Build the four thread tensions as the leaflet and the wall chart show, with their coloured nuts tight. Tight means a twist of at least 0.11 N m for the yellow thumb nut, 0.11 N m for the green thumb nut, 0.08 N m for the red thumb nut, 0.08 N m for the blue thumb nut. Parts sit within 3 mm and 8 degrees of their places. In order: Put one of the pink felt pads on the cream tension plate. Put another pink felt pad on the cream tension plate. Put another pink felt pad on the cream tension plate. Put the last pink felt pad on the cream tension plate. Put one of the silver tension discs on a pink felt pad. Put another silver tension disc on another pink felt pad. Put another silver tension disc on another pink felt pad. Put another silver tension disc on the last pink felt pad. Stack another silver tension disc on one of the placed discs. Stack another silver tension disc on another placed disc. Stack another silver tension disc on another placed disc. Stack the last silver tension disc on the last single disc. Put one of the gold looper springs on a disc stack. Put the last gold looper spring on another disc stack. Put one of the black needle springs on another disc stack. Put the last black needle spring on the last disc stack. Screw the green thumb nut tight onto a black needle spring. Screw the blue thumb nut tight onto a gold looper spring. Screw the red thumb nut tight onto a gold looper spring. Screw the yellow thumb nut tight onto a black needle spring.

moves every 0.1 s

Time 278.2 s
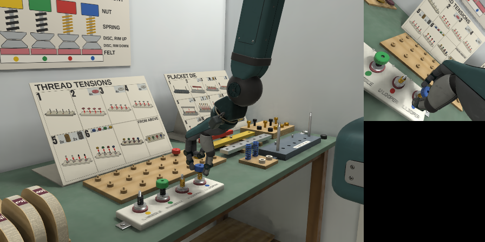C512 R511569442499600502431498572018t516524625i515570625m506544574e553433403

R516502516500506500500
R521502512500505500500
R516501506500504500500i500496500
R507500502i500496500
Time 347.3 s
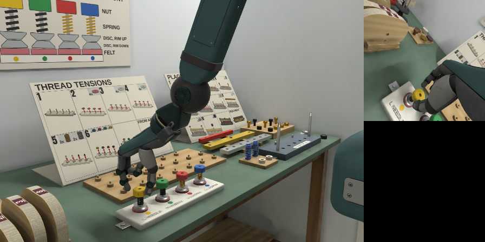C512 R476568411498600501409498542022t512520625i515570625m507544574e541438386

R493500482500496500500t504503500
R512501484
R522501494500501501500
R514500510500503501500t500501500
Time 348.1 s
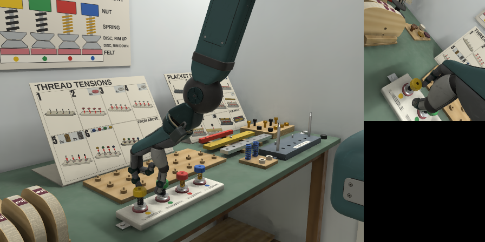C512 R482569415498600501411498546019t516524625i515571626m507544574e543437387

R477500508500500500500i500498500
R486501492500497500500
R493499481500495500500i500501500
R488499478500495500500
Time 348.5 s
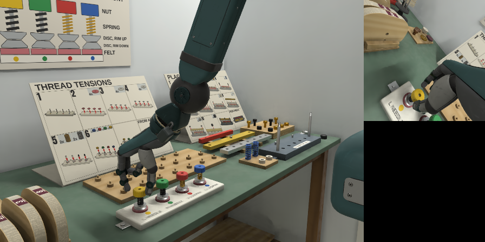C512 R476569411499600501409498542023t512519625i515570626m507544574e541438386

R493500481500496501500
R511500483t504506499
R520499493500500500500t502503499
R513499509500503500500t500501500
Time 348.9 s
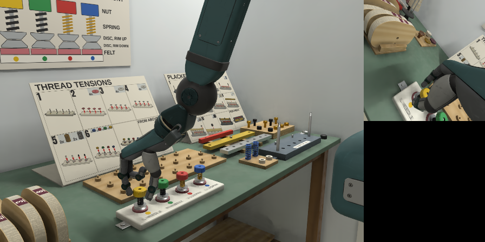C512 R479568407498600501408498540018t516524624i515571626m507544574e541437383

R508501519500505500500t499499500
R513501521500506499500
R508500519500505499500i499497499
R489500517500502500500i500496499
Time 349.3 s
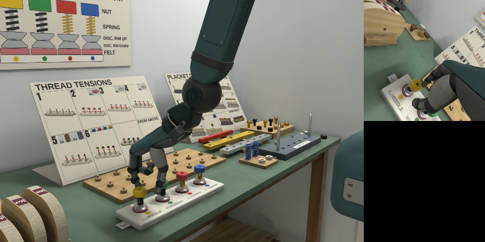C512 R482569414498600501411498546020t516523624i515571626m507544574e543437387

R479501507500499500500
R487500491500497500500i501500500
R492499481500495500500i500501500
R487499480500495500500t503503500
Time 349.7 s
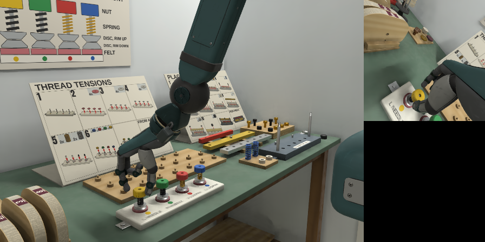C512 R476569411499600501409498541023t512519624i515570625m507544574e541438386

R493500482500496500500t504505500
R513500484
R523500493500501501500
R514499508500503501500t500501500
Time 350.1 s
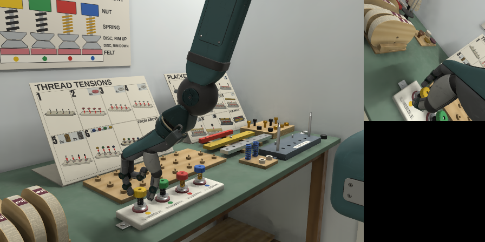C512 R479569406498600501408498540018t516524624i515571625m507544574e541437383

R508501518500505500500t499499500
R512501521500505499500i499497500
R507500518500504499500
R487499516i500494500
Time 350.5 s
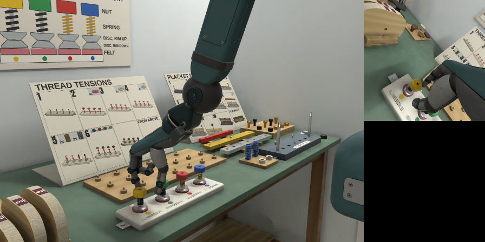C512 R481569414498600501411498546019t515523624i515571626m507544574e543437387

R478499508500500500500i500498500
R487500492500497500500
R493499481500495500500i500501500
R488499479500495500500t504503500
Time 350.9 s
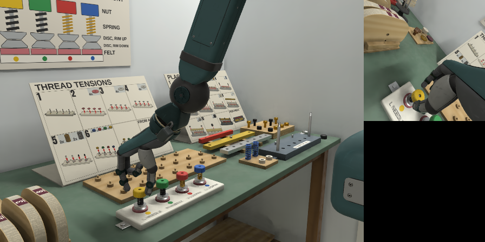C512 R476569412499600501409498542022t512520625i515570626m507544574e541438386

R494500482500496501500
R513501483t504506499
R522500492500500500500t501503500
R514500508500503500500
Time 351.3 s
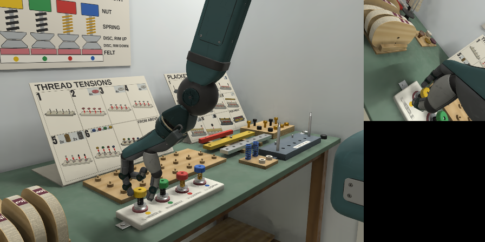C512 R479568406498600501408498539018t516524624i515570626m507544574e541436383

R508501520500505500500t499499500
R512502522500506499500
R508501520500505499500i499496499
R488500518i500494499
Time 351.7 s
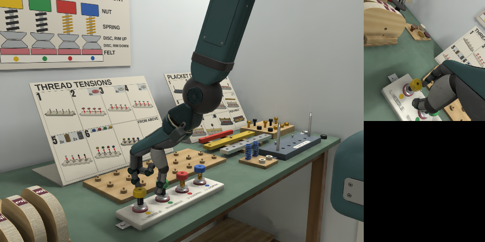C512 R482569415498600501411498546019t515523624i515571625m507544574e543437387

R478500508500499500500i500497499
R486501492500497500500i500499500
R493500482500496500500i500501500
R488500480500495500500t504502500
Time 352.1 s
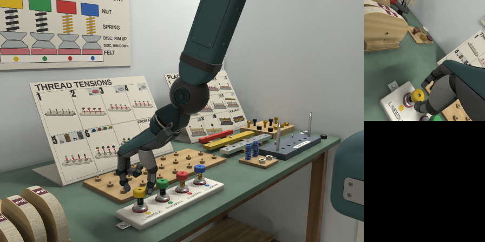C512 R476569412499600501409499542023t508519624i515570625m507544574e540438386

R494500481500496500500t508503500
R512500483500498501500t508508500
R522499493500501501500t504505500
R514499509500503500500t500501500
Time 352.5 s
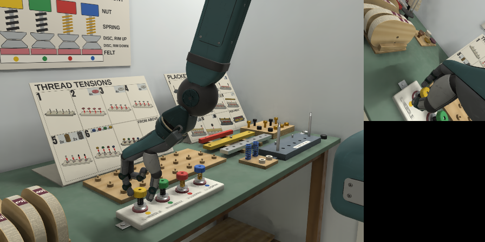C512 R480569407498600501409497540018t517524624i515572625m507544574e541437384

R508500519500505499500t498499500
R513501521500506500500
R516500516500505500500i500495500
hold
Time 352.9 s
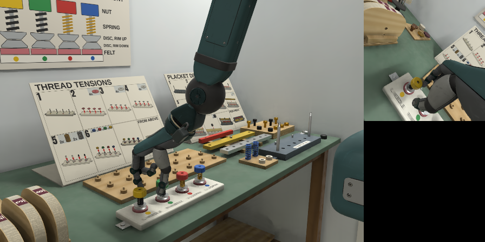C512 R484569414498600501411498546019t515523624i515571626m507544574e543436387

Ri500498500
hold
Ri500501500
hold
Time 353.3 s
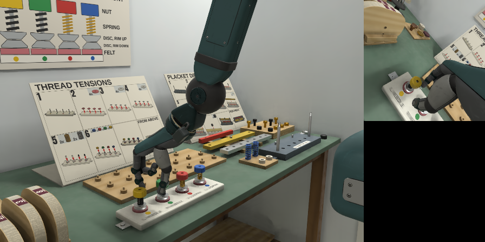C512 R484569414498600501411498546019t515523624i515570626m507544574e544436387

R498500502
R487500507
R476500509500499500500
R481500498500497500500
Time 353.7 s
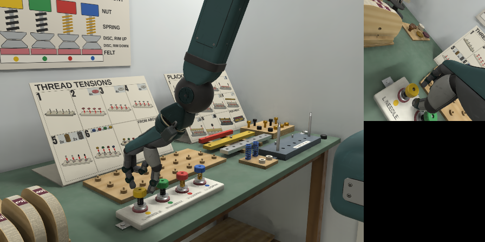C512 R477569416498600501411498546019t515523624i515570626m507544574e542438388

R492500484500496500500
R492500479500495500500
R488500480500495500500
R502500483t504504500
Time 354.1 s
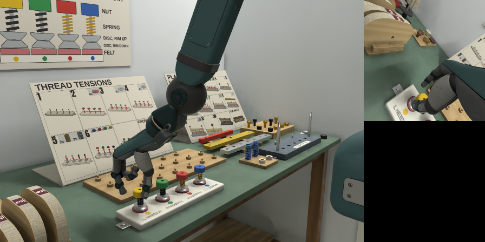C512 R474569408499600501408498539022t514521625i515570626m507544574e540438385

R520500486t504506500
R520499500500502501500t501502500
R509500515500504501500
R508501521500506500500t499499500
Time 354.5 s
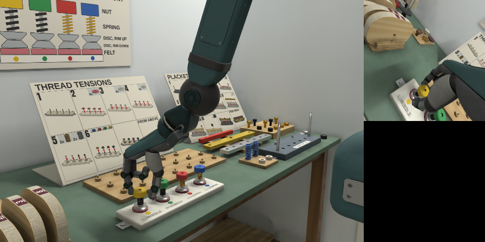C512 R480569409497600501409497542020t516524625i516575626m507544574e542437385

R512500522500506499500i498496499
R499500520i499494499
R480500515500501500500i500495499
R480501500500498500500i500499500
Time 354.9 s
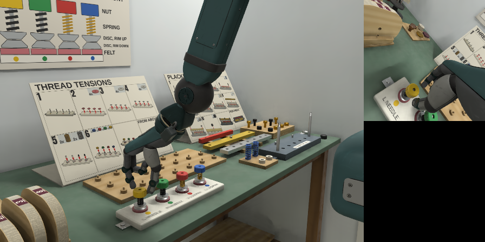C512 R477569416498600501411498546019t515523625i515569625m507544574e542438388

R491500485500496500500
R492499479500495500500i500501500
R487500481500495500500
R494501488t505506499
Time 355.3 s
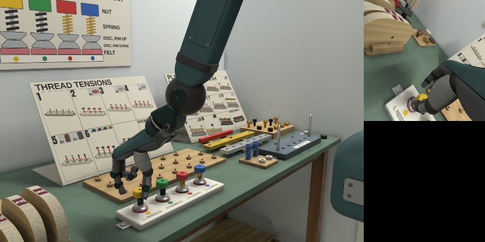C512 R474569409499600501408498540022t514520625i515570625m507544574e539439385

R507501496501498500500t504507499
R513500503507492498500t501503499
R510500507513484496500t499500500
R505501504516479496500
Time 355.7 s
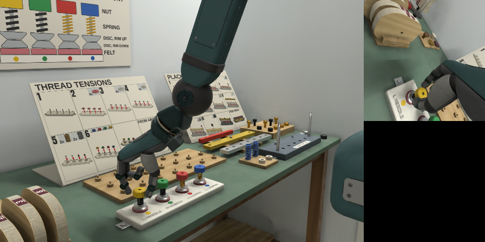C512 R478569411501599514403498524018t516524624i515570625m507544574e540438385

R502501500517479497500
R501500498511487498500t500499500
hold
R499500500500499500500
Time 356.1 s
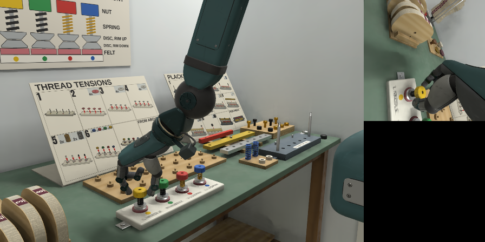C512 R478570411500596527400498507019t515523624i515570625m507544574e540438384

R500500500500500500500
R500500500t500504500i500496500
hold
Rt500504500i500496500
Rt500499500i500496500
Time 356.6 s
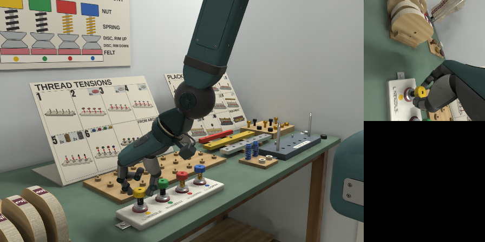C512 R478570411500596527400498507015t515525624i515566625m507544574e540438384

Ri500496500
Rt500504499
Rt501513497i502489497m500500498
Rt501517496i502485495m500500497
Ri502485495m500500497
Rt502517496i503484495m500500497
R500499500499501500500t502518495i503483494m500500497
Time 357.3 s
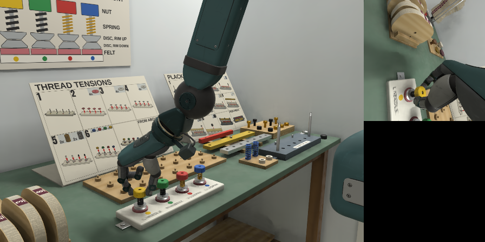C512 R478570411500596527400498508011t515528624i516564625m507544570e540438384

R500499501496506501500m500500497
R500500502492511501500t503520494i503481493m500500497
R500499502490513502500m500500497
R500499503490514502500t505522493i503479492m500500497
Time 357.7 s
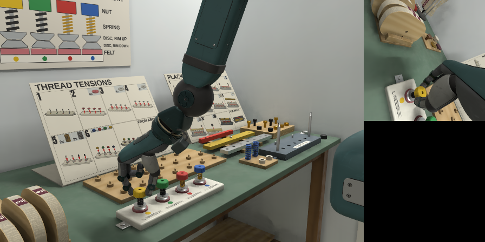C512 R478570411501599515403498523011t513528624i517564625m507544566e540438385

R501500503490514502500t506523493m500500497
R501500502490514503500
R501500502491514504500m500501498
R502500503491514504500
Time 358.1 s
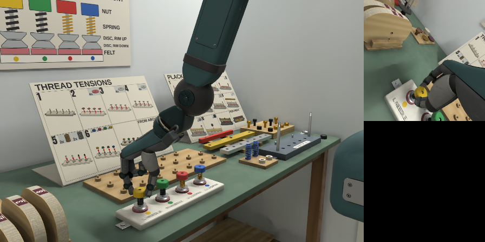C512 R478570411498600501410498543011t512528624i517564625m507545563e541438385

R502500503491514504500
R502500503491514505500t509523492
R502501503492514506500
R502501502492514506500
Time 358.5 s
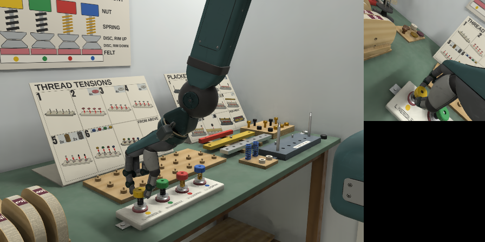C512 R478570411489599489421498561011t512528624i518564625m507545563e541438387

R502500502492513506500
R503500502492512506500
R502500502495508504500t510523492
hold
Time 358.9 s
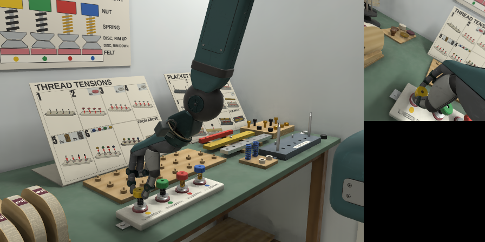C512 R478570411480596483430498571011t514529624i518564625m507545563e541439387

R502500502500501501500
hold
hold
R502500502498503502500
